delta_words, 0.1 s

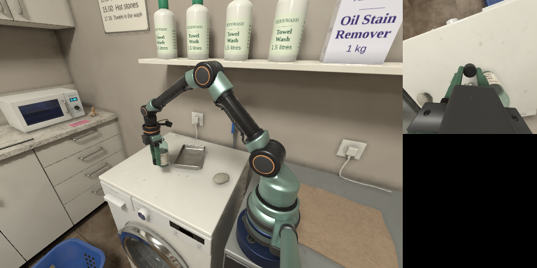R -199 434 601, 0 100 0, -64 0 77, 30. Camera 537, 0 45 89, 100 0 0

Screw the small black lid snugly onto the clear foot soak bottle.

R up 25 away 3 ccw 10 close 30
